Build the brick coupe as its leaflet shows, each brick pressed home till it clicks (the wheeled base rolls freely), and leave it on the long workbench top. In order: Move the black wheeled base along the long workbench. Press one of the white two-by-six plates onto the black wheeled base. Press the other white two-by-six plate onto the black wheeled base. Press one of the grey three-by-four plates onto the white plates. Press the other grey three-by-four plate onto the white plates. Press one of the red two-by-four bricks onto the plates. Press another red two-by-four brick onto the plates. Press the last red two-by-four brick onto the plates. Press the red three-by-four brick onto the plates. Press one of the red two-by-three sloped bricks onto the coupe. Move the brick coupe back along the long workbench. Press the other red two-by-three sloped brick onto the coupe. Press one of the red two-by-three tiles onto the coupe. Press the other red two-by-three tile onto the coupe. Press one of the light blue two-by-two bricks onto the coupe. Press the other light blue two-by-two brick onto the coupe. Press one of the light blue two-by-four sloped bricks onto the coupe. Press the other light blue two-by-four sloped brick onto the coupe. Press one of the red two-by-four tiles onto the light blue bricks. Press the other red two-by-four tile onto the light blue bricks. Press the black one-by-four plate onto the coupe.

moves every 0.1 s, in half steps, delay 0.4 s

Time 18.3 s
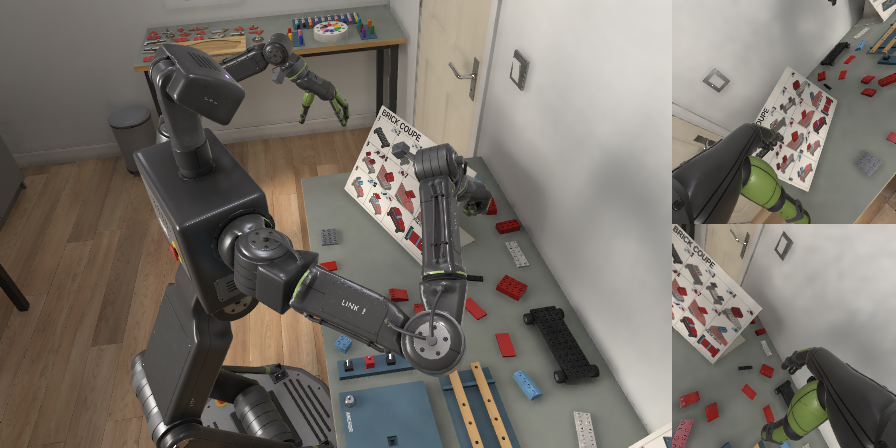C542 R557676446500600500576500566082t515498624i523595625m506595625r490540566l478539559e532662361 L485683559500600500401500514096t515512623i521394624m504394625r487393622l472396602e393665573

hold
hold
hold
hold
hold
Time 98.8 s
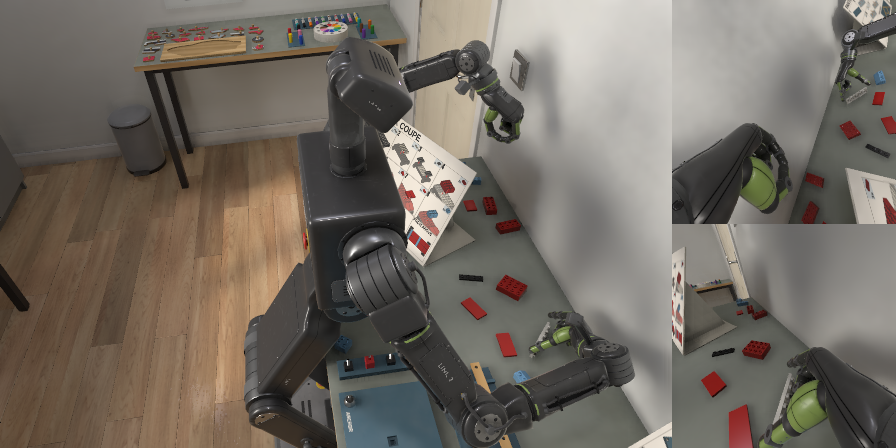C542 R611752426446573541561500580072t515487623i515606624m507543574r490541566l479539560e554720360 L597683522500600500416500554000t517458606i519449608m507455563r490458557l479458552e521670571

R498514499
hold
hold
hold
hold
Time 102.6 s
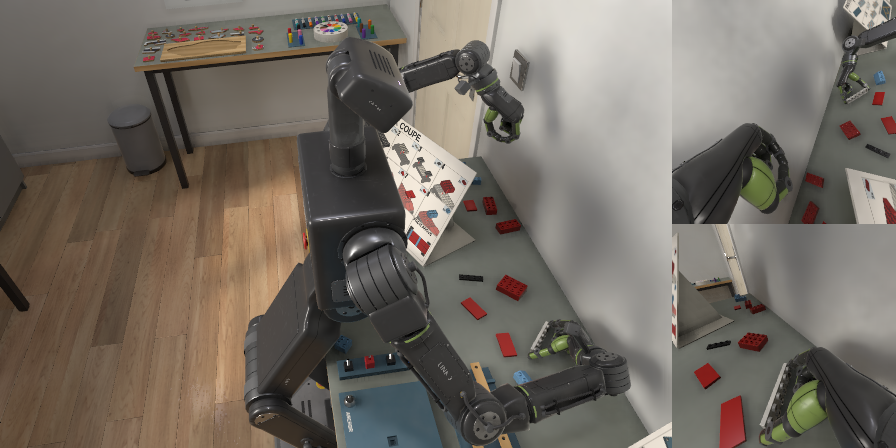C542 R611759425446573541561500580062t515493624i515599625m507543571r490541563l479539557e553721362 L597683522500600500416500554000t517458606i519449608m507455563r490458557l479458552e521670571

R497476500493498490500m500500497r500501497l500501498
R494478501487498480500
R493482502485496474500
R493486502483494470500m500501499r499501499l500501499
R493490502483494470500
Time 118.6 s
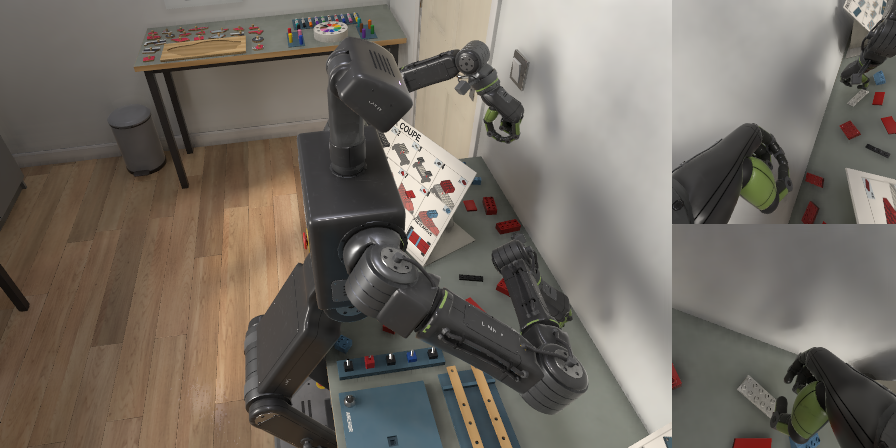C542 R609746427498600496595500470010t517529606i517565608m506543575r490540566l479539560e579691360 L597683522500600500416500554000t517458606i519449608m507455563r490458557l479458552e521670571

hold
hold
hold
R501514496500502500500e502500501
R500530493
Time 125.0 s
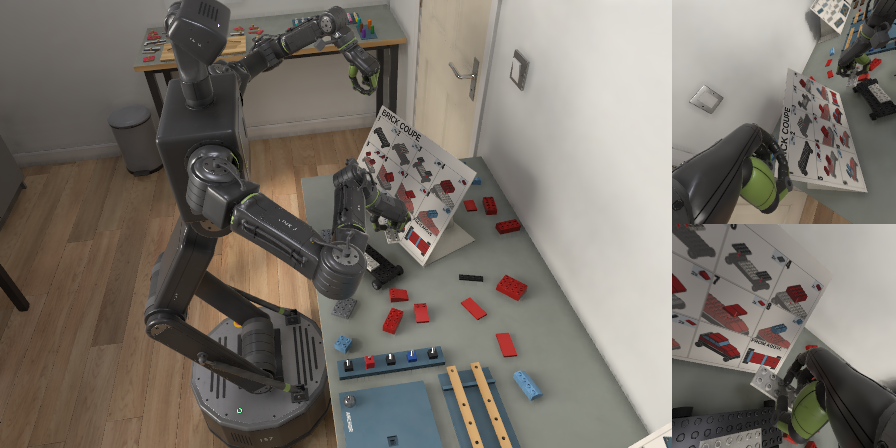C542 R524731497500600500599500513008t517531606i518563608m506545562r490542556l478542551e491680416 L511683593500600499415500553000t517458606i519449608m507455564r490458557l479458552e435671641

B465538501
B468535500
B471531500
B475526500
B480522500
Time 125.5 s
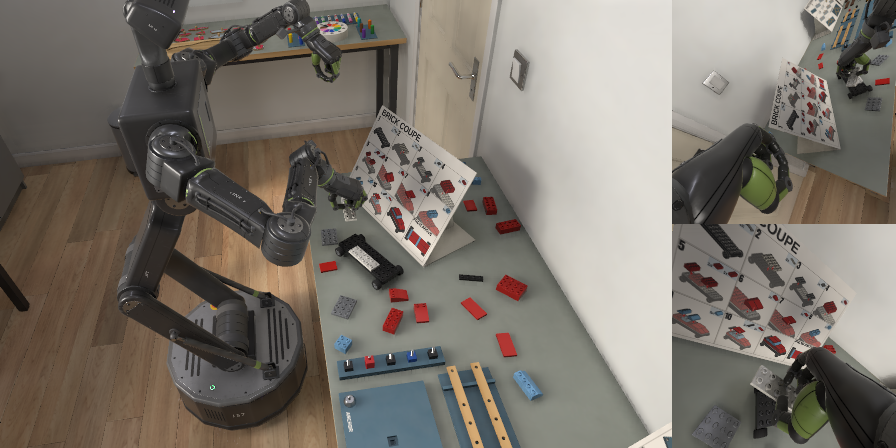C542 R497731519500600500599500513008t517531606i518563608m506545562r490542556l478542551e465680438 L484683615500600499415500553000t517458606i519449608m507455564r490458557l479458552e408671663

B484518500
B488513500
B493508501
B497503500
hold
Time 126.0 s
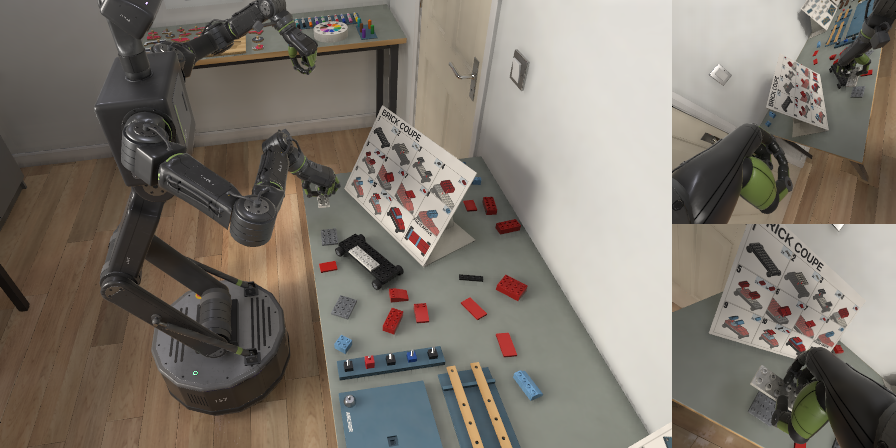C542 R480731533500600500599500513008t517531606i518563608m506545562r490542556l478542551e448680452 L466683629500600499415501553000t517458606i519449608m507455564r490458557l479458552e391671677

hold
hold
hold
hold
R500496497
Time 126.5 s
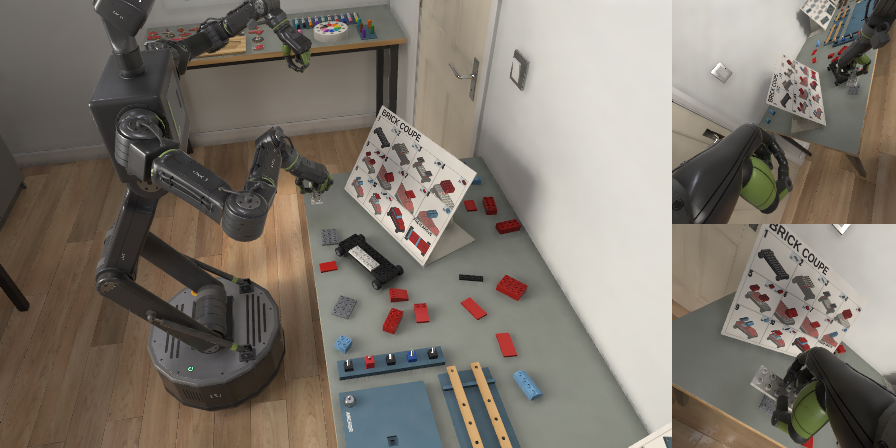C542 R476731536500600500599500513008t517531606i518563608m506545562r490542556l478542551e444680455 L463683632500600500415500553000t517458606i519449608m507455564r490458557l479458552e387671680

R511488486500494500500
R525480471500490500500
R542488451500484500500
R558504436500480500500t500505498i501494497r500501500
R566516432503478500500
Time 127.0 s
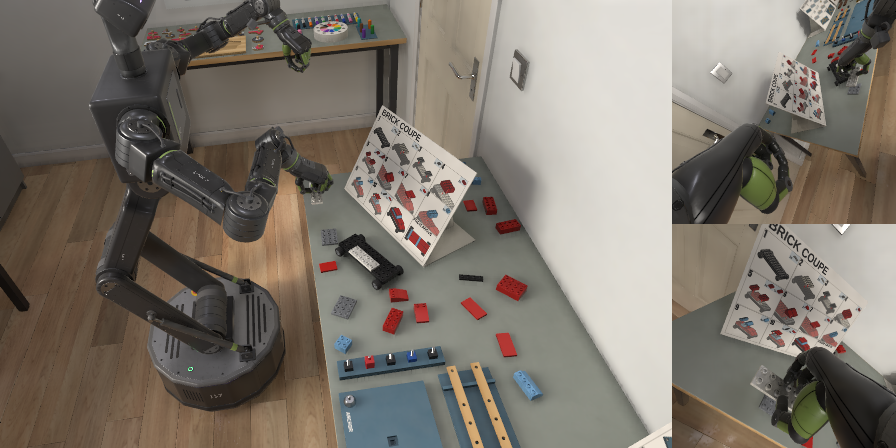C542 R476731536500600500599500513008t517531606i518563608m506545562r490542556l478542551e444680455 L463683632500600500415500553000t517458606i519449608m507455564r490458557l479458552e386671681

R568522434503476500500
R569526432501476498500
R570530430501476498500e490490487 L498498499
R568536431500476500500e496492495
R565540434501476498500
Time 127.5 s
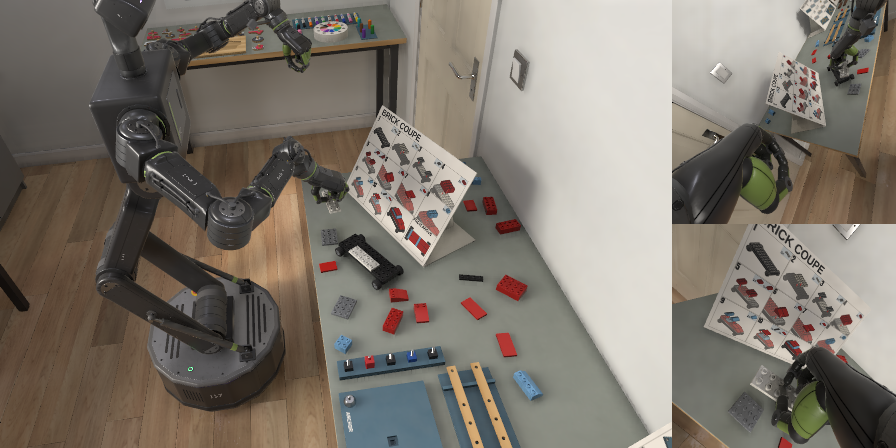C542 R489731523499600500596501529008t517531607i518563607m506545562r490543556l478542551e437675444 L463683632500600500415500553000t517458606i519449608m507455564r490458557l479458552e386671680

R558546441501476498500
R549548449500478497500
R530544467498486499500
R509538484498492499500
R501520496
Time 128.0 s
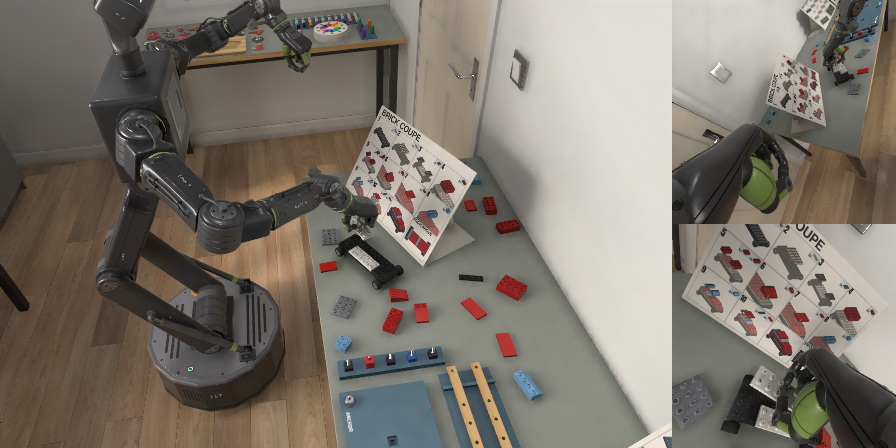C542 R508740505499600501587501550008t517531607i518563607m506545562r490543556l478542551e434673441 L463683632500600500415500553000t517458606i520449608m507455564r490458557l479458552e387670680

hold
hold
hold
hold
hold
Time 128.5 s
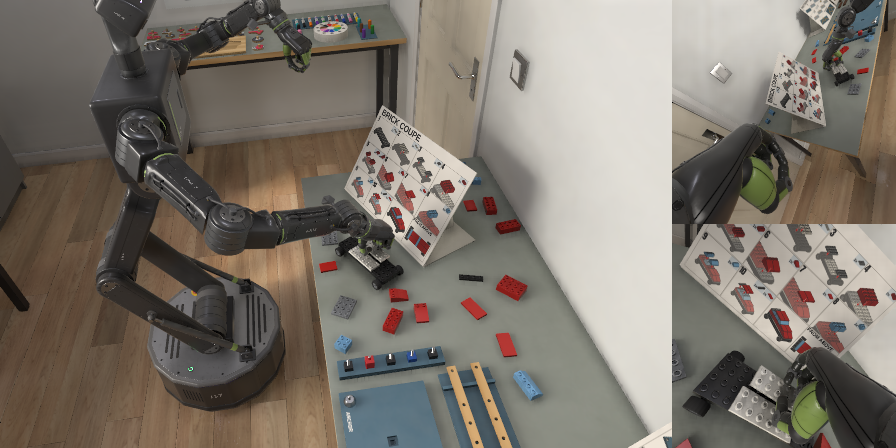C542 R516751497499600501580500560008t517531607i518563607m506545562r490543556l478542551e436678445 L463683632500600500415500553000t517458606i520449608m507455564r490458557l479458552e386670681

hold
R496496502
hold
hold
R499498502
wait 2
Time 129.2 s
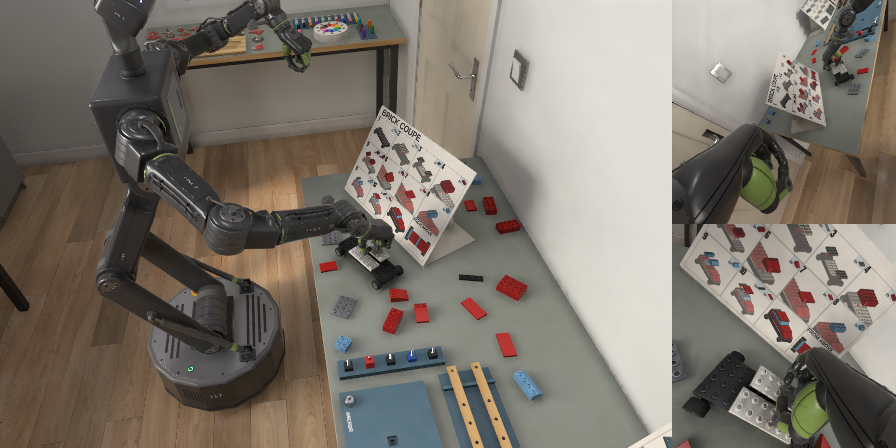C542 R516751497500600500580500560008t517531607i518563607m506545562r490543556l478542551e436678445 L463683632500600500415500553000t517458606i520449608m507455564r490458557l479458552e386670681

R496502502500500497500
R495506506498500493500
R495508506
R498508503
R499506502
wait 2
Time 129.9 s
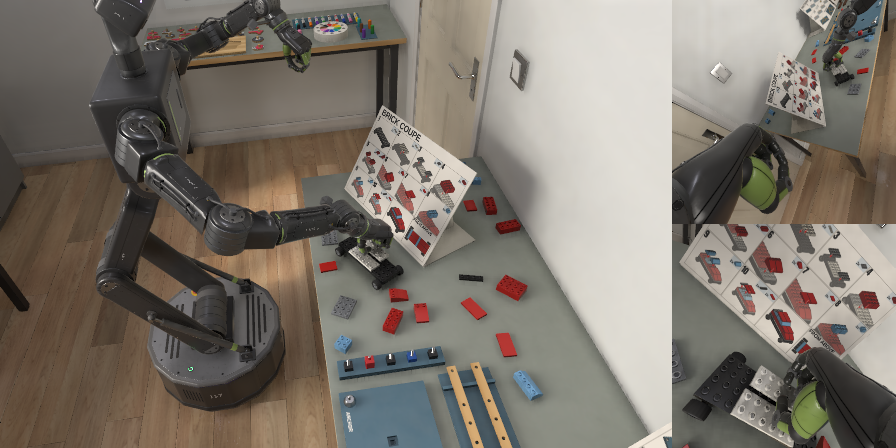C542 R516752498502600499580498560008t517531607i518562607m506545562r490543556l478542551e436678445 L463683632500600500415500553000t517458606i519449608m507455564r490458557l479458552e386670680

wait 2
R497498498
R497500498
R498502496
R498502496
R497500498
R496500499
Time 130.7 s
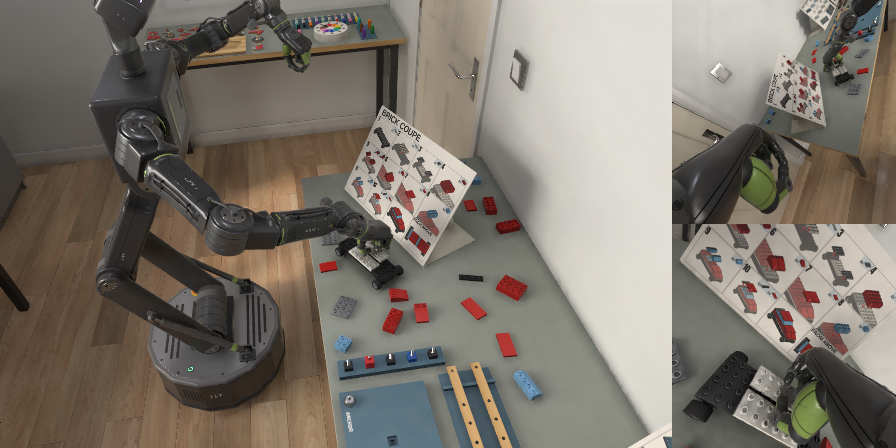C542 R516754498502600499580498560008t517531607i518562607m506545562r490543556l478542551e436679445 L463683632500600500415500553000t517458606i520449608m507455564r490458557l479458552e386670681

R496500499
R497500498
hold
R498500499
R497502500
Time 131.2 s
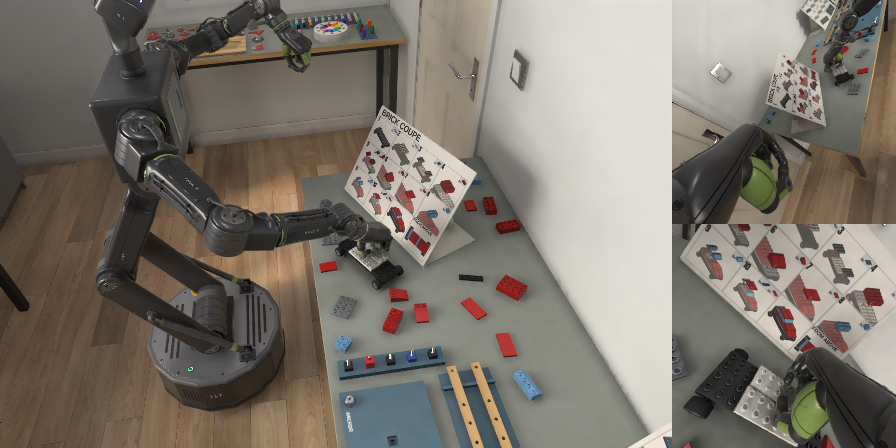C542 R516754498502600499580498560008t517531607i518563607m506545562r490543556l478542551e436680445 L463683632500600500415500553000t517458606i520449608m507455564r490458557l479458552e386670681

R497504500
R498498499
hold
hold
hold
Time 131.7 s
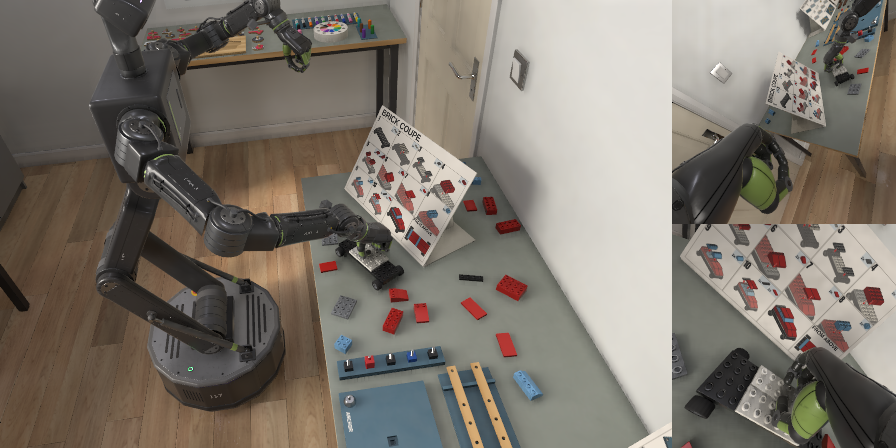C542 R515755497503600499580498560008t517531606i518563607m506545562r490543556l478542551e436680445 L463683632500600500415500553000t517458606i520449608m507455564r490458557l479458552e386670681

hold
R497498500
hold
R497494500
R497490500
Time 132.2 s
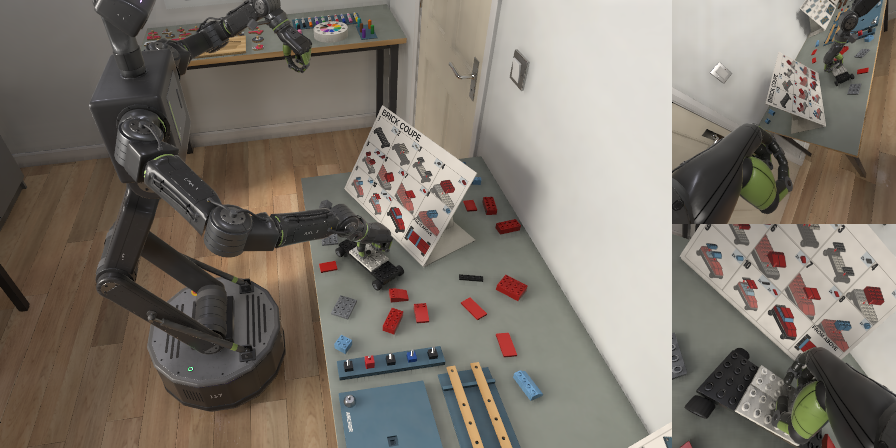C542 R516755497502600499580499560008t517531607i518563607m506545562r490543556l478542551e436680445 L463683632500600500415500553000t517458606i520449608m507455564r490458557l479458552e387670680

R499490502497502498500
R499494502492504497500
R499498502t502506497
hold
hold
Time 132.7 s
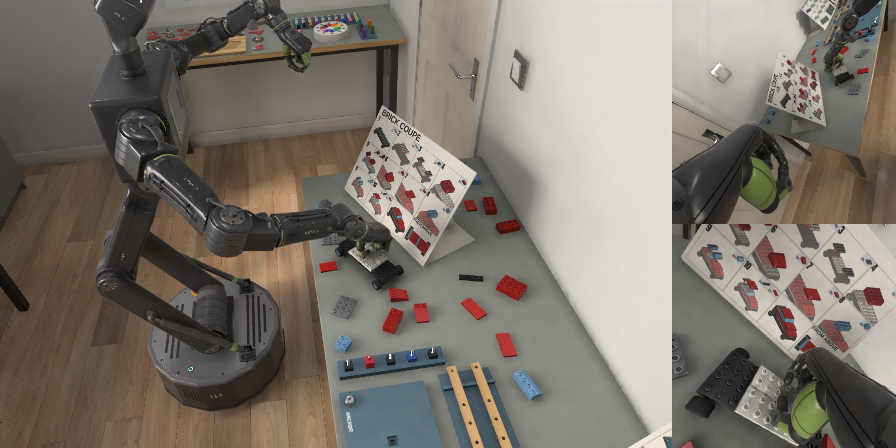C542 R515754497502600499580499560008t517531607i518562607m506545562r490543556l478542551e435679445 L463683632500600500415500553000t517458606i520449608m507455564r490458557l479458552e386670680

R498500499
R497500498
R496498499
R496498499
R496502499
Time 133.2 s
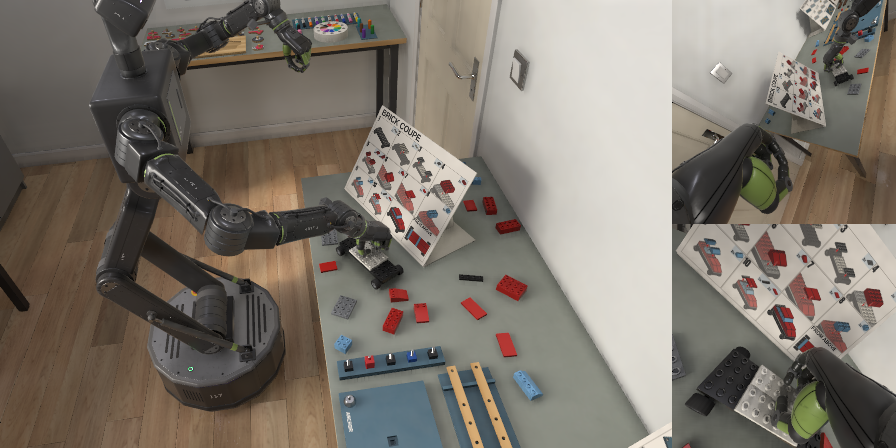C542 R516754497503600496581500559008t517531607i518562607m506545562r490543556l478542551e436679445 L463683632500600500415500553000t517458606i520449608m507455564r490458557l479458552e386670681

hold
R498498499
hold
hold
hold
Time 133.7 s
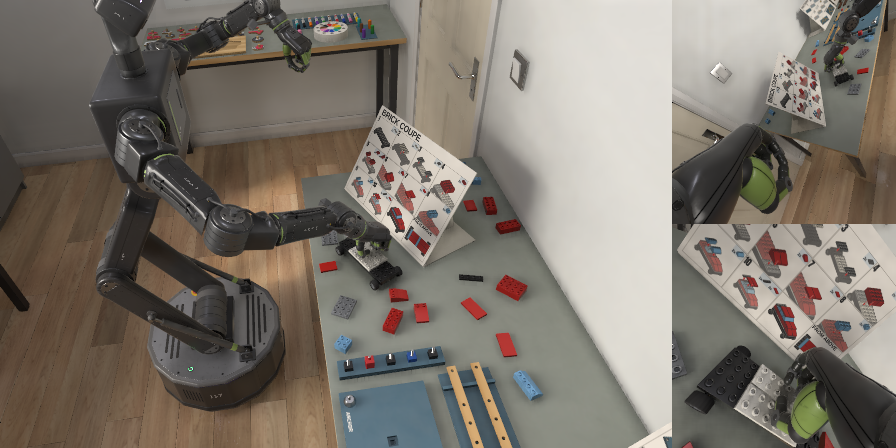C542 R515755497504600496581499559008t518531607i518562607m506545562r490543556l478542551e436679445 L463683632500600500415500553000t517458606i520449608m507455564r490458557l479458552e386670681

hold
hold
hold
R497494500
R497490500
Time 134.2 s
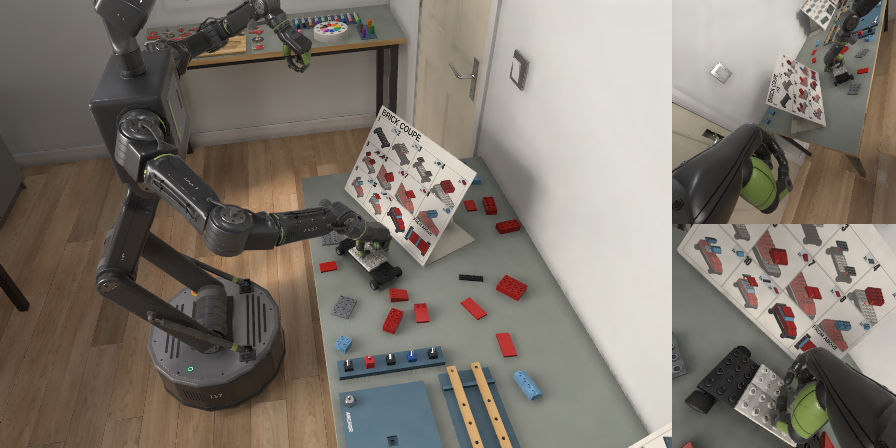C542 R515755497504600496581500559008t518531607i518562607m506545562r490543556l478542551e436679445 L463683632500600500415500553000t517458606i520449608m507455564r490458557l479458552e386670681

R498490499
hold
hold
hold
hold
R499496502498502499500
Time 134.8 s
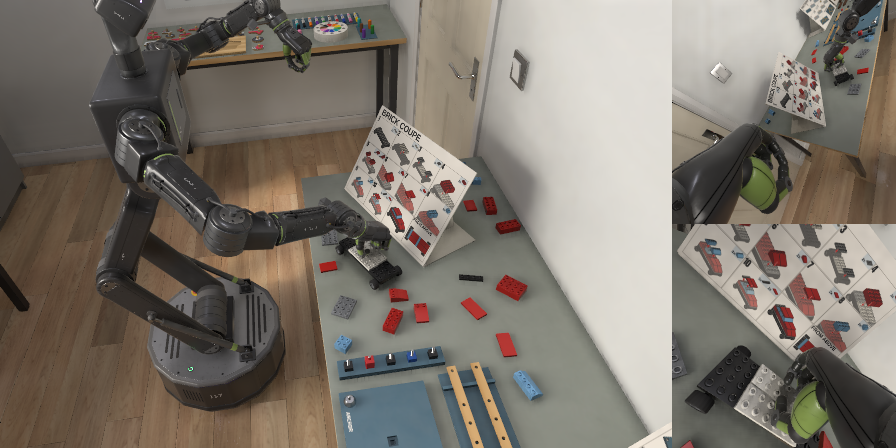C542 R515754497504600496581500559008t518531607i518562607m506545562r490543556l478542551e435679444 L463683632500600500415500553000t517458606i520449608m507455564r490458557l479458552e386670680

R500496503492504497500
R500496503490504497500
hold
R498498499
R498500499t500506497i501495498
R496500499
R496500499
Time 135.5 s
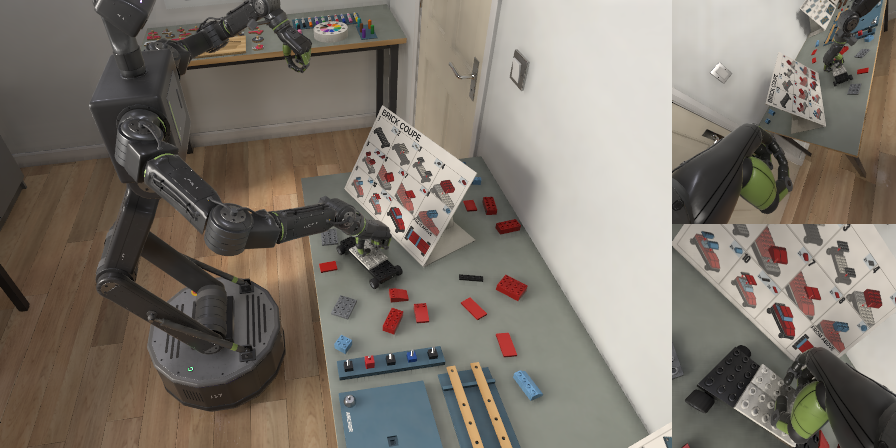C542 R516754497505600491582501557008t518531607i518562607m506545562r490543556l478542551e436679445 L463683632500600500415500553000t517458606i520449608m507455564r490458557l479458552e386670681

hold
R498500499
R498502499
R498504499
R498504499
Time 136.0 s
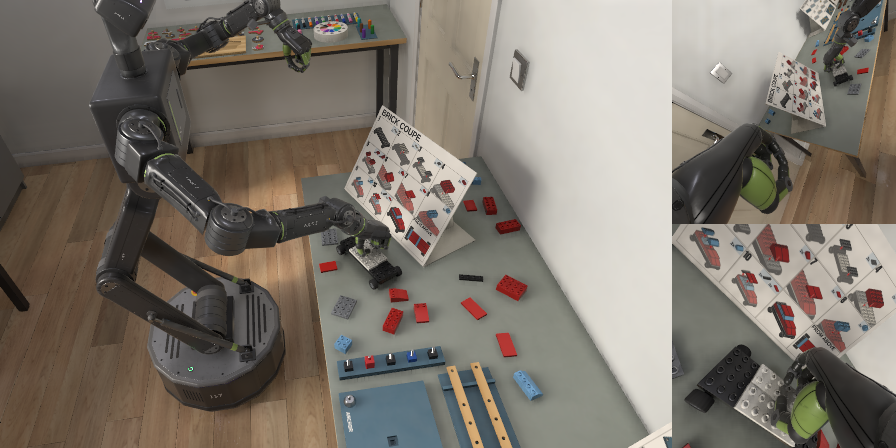C542 R515754497505599491582501557008t518531607i518562607m506545562r490543556l478542551e436679445 L463683632500600500415500553000t517458606i520449608m507455564r490458557l479458552e386670681

R497498500
hold
hold
hold
hold
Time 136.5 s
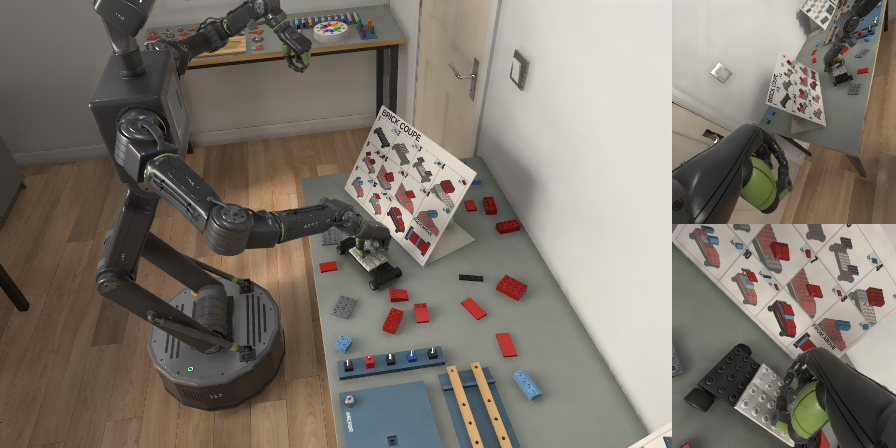C542 R516755497505599491582501557008t518531607i518562607m506545562r490543556l478542551e436679445 L463683632500600500415500553000t517458606i520449608m507455564r490458557l479458552e386670680

hold
Rt499505497i501495498
Rt499502499i500498499
Rt500499500i500501500
R498496499t500497500i500503500
hold
Rm500500501r500499501l500500501
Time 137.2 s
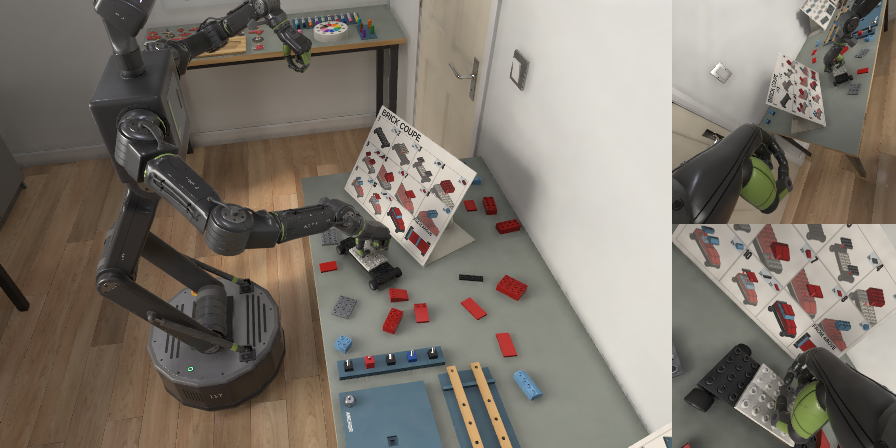C542 R515755497505599491582501557008t518531607i518562607m506545562r490543556l478542551e436679445 L463683632500600500415500553000t517458606i520449608m507455564r490458557l479458552e386670680

Rm500499505r500498504l501499504
R497494500m500498507r500499503l500499503
R497490500m500498508r500499506l501498505
Rm500500506l500500503
Rm500500504r500500504l500500503
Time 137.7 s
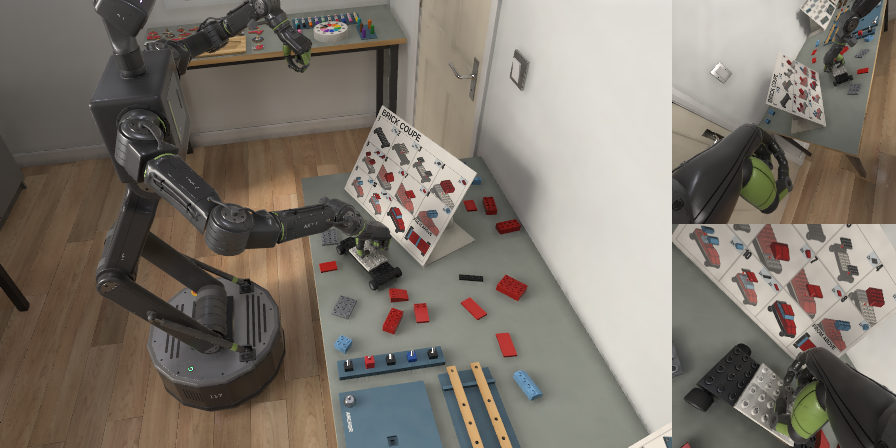C542 R515754497505599491582501557012t518528607i518565607m506545563r490543556l478542551e436679445 L463683632500600500415500553000t517458606i520449608m507455564r490458557l479458552e386670680

Rr500500502l500500502
Rm500500501r500500502
R497496500t500503500i500498501r500499502l501499502
Rt500505500i500496501
Ri500495500
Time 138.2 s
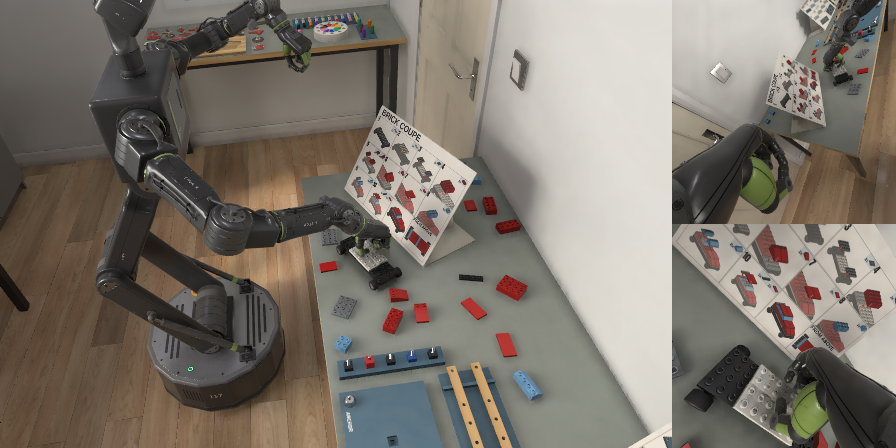C542 R515753497505599491582501557011t518528607i518565607m506543573r490541564l478540557e436679445 L463683632500600500415500553000t517458606i520449608m507455564r490458557l479458552e386670681

Rt500503500i501494500
Ri501495500
Rt500502500
Rt500502500
Rt500503500
Rt500500499i500497499
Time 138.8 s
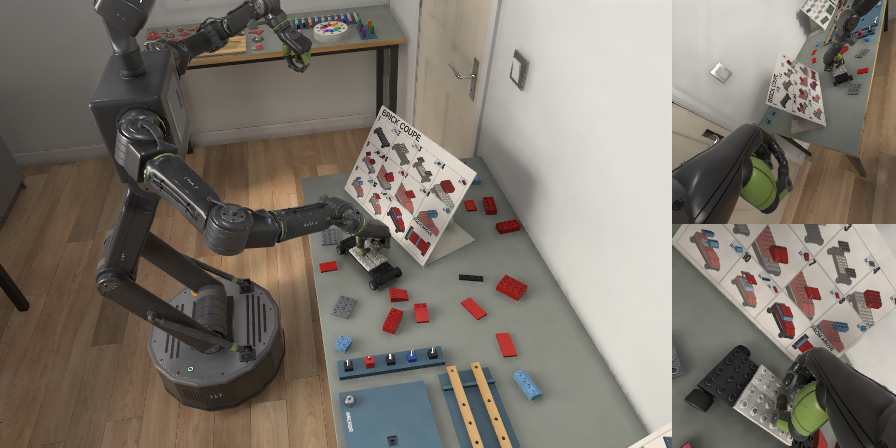C542 R515753497505599491582501557004t518533607i518560608m506543574r490540566l479539560e436679445 L463683632500600500415500553000t517458606i520449608m507455564r490458557l479458552e386670681

Rt500499500i500499500
Rt500502499i500497499
R498498499t500502500i500501500
R498498499501500498500
R497502498
R497506498501500498500
R498508499
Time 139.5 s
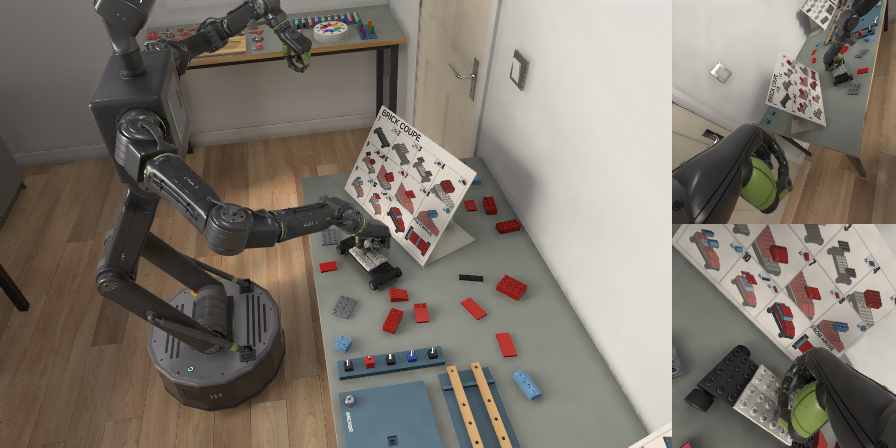C542 R515753497505599491582501557000t518536606i519555608m506543574r490540566l479539560e436679445 L463683632500600500415500553000t517458606i520449608m507455564r490458557l479458552e386670680

R498512499
R496516499i499501501
R496520499i499502502
R495524496t500501500i500500501
R495528496t500503499i500497500m500500497r500500497l500500498
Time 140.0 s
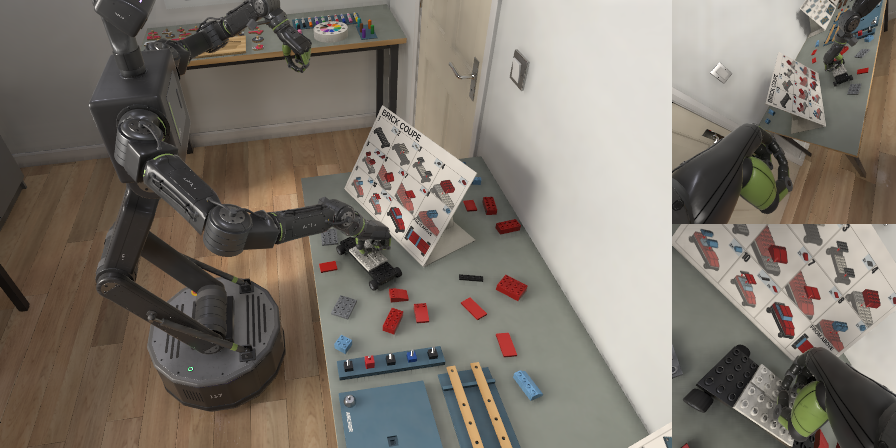C542 R516754497506599492582499557000t518537606i519556607m506543574r490540566l479539560e436679445 L463683632500600500415500553000t517458606i520449608m507455564r490458557l479458552e386670680

R494532495t501506498i501495499l501500497
R492532494m500500497r500500497
R492536491t501503500i500498501m500500497r500500497l501501497
R489538492m500500497r500500497
R489542492t501502501i500499502m500500497r500500497l500500498
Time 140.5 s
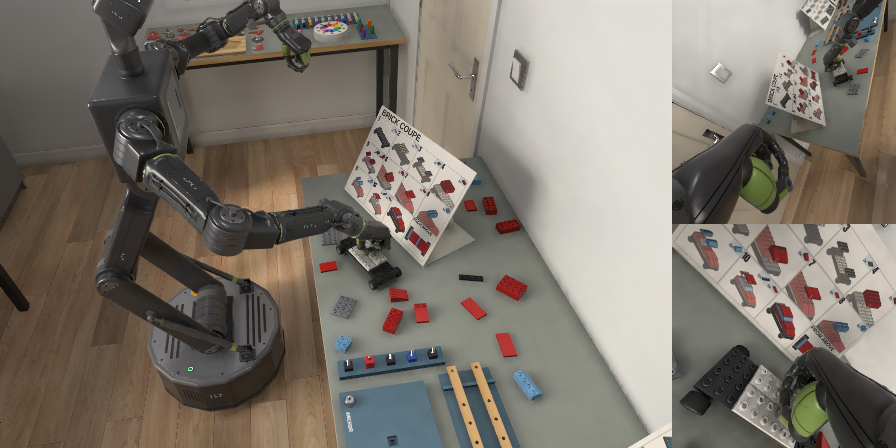C542 R516755498507599493582498557000t517540603i520552604m506543572r490540564l479539558e436680445 L463683632500600500415500553000t517458606i520449608m507455564r490458557l479458552e387671680

R489548492m500500497r500501497l500500498
R490552490m500500497l500500498
R489554492i500498502m500500497r500501498l500501498
R489560492t501504501i500497502m500501498r500501498
R505504496500500500500t501505500i500496501m500501498l500501499
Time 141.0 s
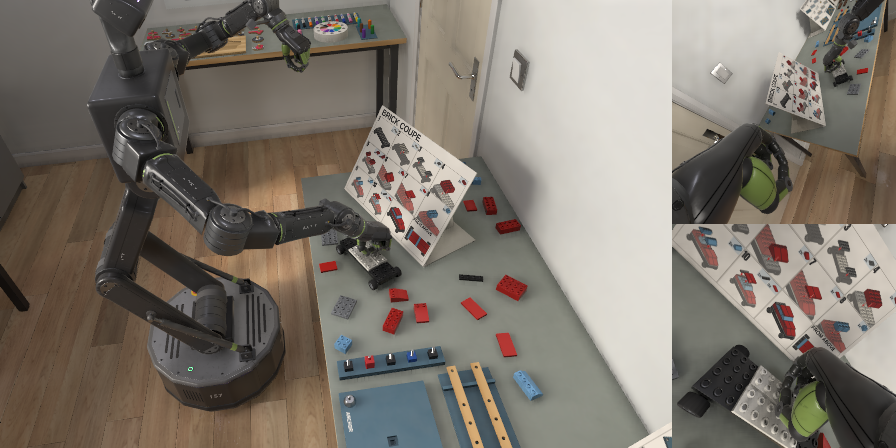C542 R517755498508599493582497557000t517541602i520552603m507543567r490540560l479540554e436681446 L462683632500600499415501553000t517458606i520449608m507455564r490458557l479458552e387671680

Rt501506500r500501499l500501499
Rt501506498i501495499m500501499
Rt501507498r499501499
Rr499501499
hold
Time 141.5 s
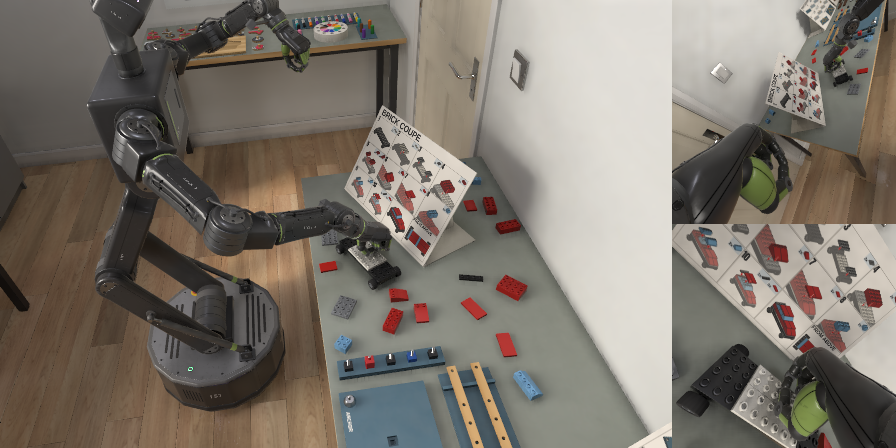C542 R517755498508599493583497556000t518541604i520552605m507544563r490542557l478541552e436681446 L462683632500600500415500553000t517458606i520449608m507455564r490458557l479458552e387671680

Rt500496503i498505503m500498508r500498507l501498506
Rt500495503m500499509
R498502499t500488504i498509503
R497484498500506503500t499475503i496523501m500500505r500500502
R495464496500512503500t500474502r500500502l500500502
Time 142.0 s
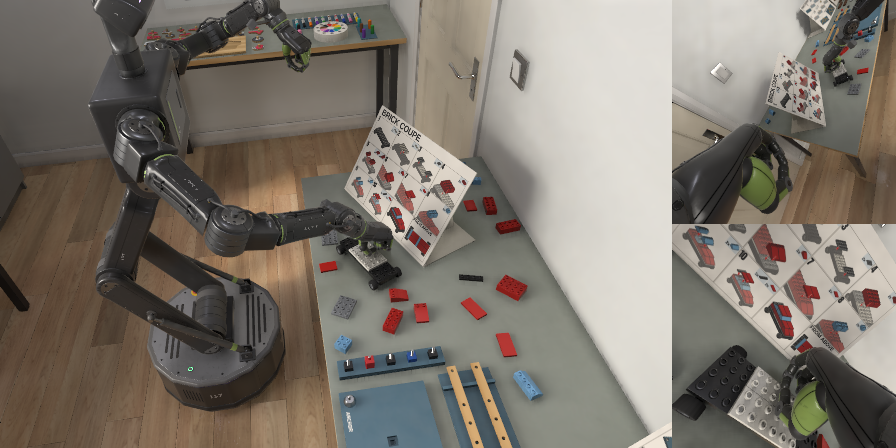C542 R518755498509599494582496556000t518541604i521552605m507545563r490542556l478541551e436681446 L463683632500600500415500553000t517458606i520449608m507455564r490458557l479458552e387671680

R493444492502522501500t499484501i498511500r500500502
R488436486502530501500t500499499i500501500r500500502l500500502
R481440468503534502500t500504499
R472456454503534502500
R465476443503536502500
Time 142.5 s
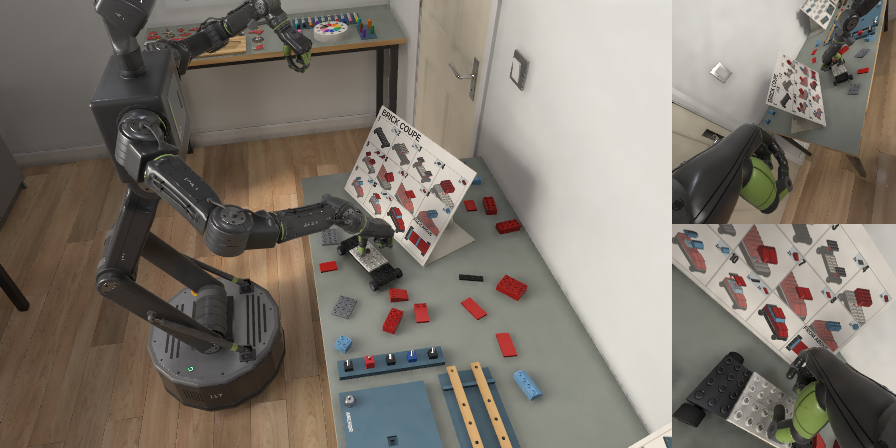C542 R518751497507600493586498551027t517517607i516575607m507543574r490540564l479539558e436680445 L463683632500600500415500553000t517458606i520449608m507455564r490458557l479458552e387671680

R460492440503536502500
R462504441503536502500
R463512442503536502500
R462516441503534502500e470488477
R460520440503536502500
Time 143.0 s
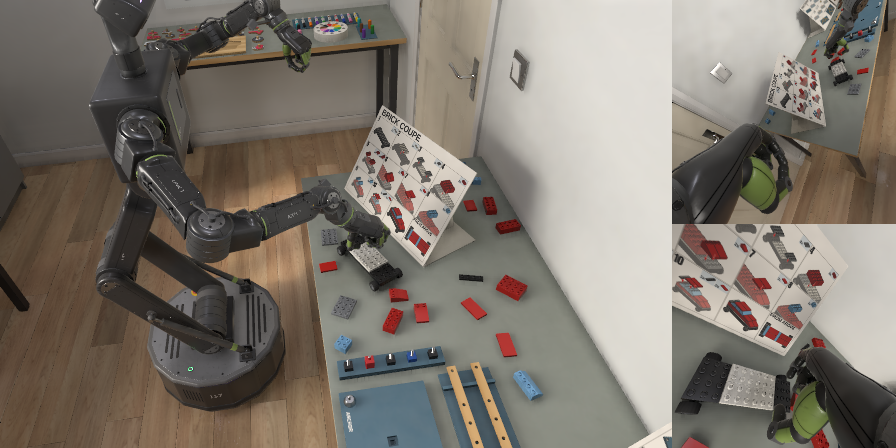C542 R511739486503600495598498520025t517519606i516574608m507543574r490541566l478539560e428675436 L463683632500600500415500553000t517458606i520449608m507455564r490458557l479458552e386670681

R461520443504536501500
R462522444503534500500
R464522445503534500500
R468522453503530500500
R479528469502518501500
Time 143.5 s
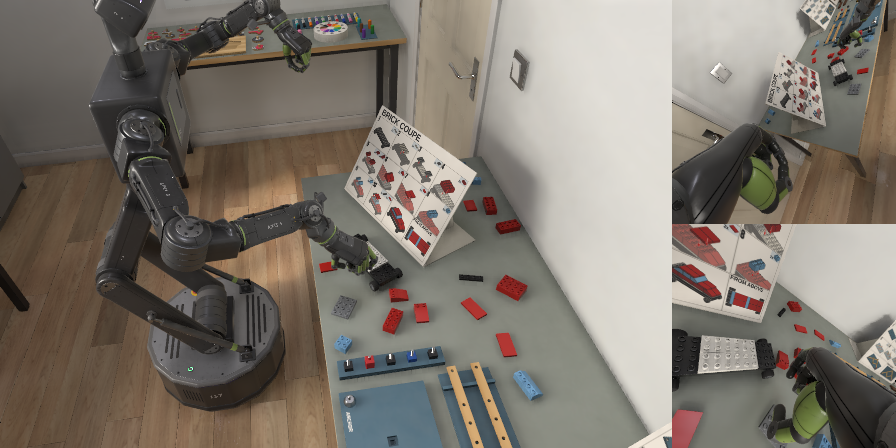C542 R500744470500600498599500485025t517519606i516574608m507543574r490541566l478539560e419673429 L463683632500600500415500553000t517458606i520449608m507455564r490458557l479458552e387671680

R488530486502508501500
R495518496500504500500
R497504500
hold
hold
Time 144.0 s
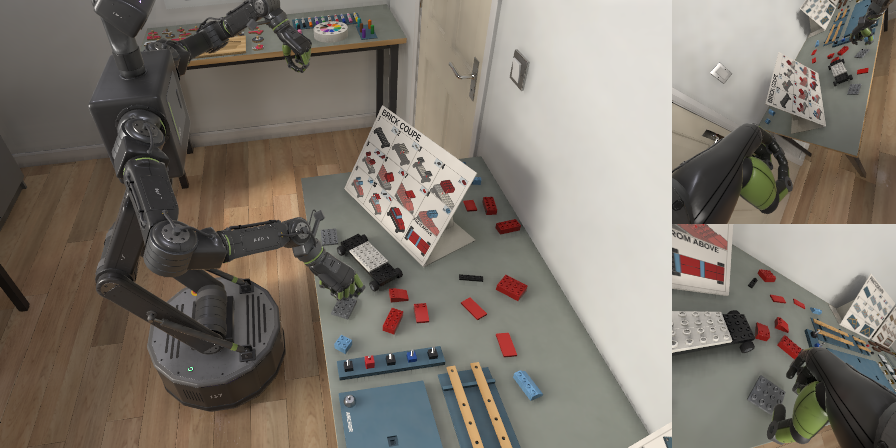C542 R493751458500600501592501462025t517519606i516574608m507543574r490541566l478539560e412672426 L463683632500600500415500553000t517458606i520449608m507455564r490458557l479458552e387671680

hold
R502512497
R506528495500498500500
R505538496
R500540497498498499500
R500532500
R500522500
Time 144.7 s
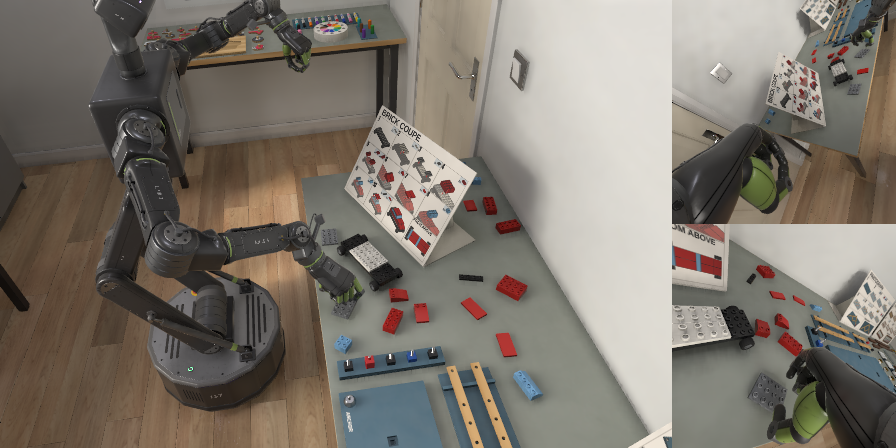C542 R493754457500600501592500460025t517519606i516574608m507543574r490541566l478539560e412674426 L463683632500600500415500553000t517458606i520449608m507455564r490458557l479458552e387671680

R500510500
R497502500
R497500500
Ri500499500
Rt500502500i501496499m500500499r500500499l501500499
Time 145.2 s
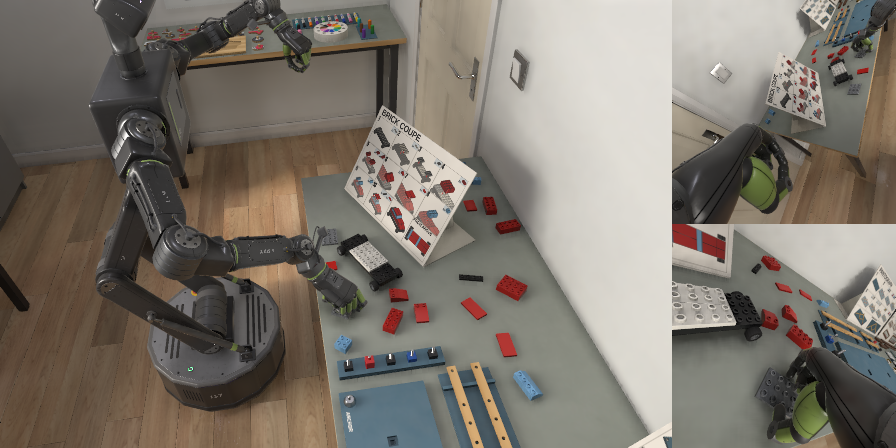C542 R494763457500600500592500462025t517519606i516574608m507543574r490541566l478539560e415678428 L463683632500600500415500553000t517458606i520449608m507455564r490458557l479458552e387671680

Rt500503500m500500497r500500497l501500498
R497500500t500503500i501496499l501500497
Rm500500497r500500497
Rm500500497r500501497l500500498
Rm500500497l500501498
hold
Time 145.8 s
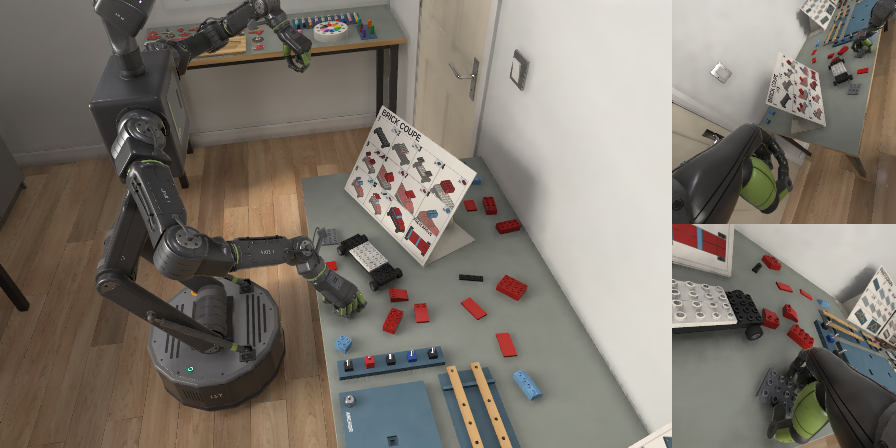C542 R494764457500600500592500462023t517520606i517573607m507543573r490541564l479539559e415678428 L463683632500600500415500553000t517458606i520449608m507455564r490458557l479458552e387671680

hold
Rt500504499i500496499m500500499r500500499l500500499
R500496500t500505499i500495499m500501498r500501498
R502482504500504500500t500505499r500501498l500501498
R510462510500508500500m500500497r500501498
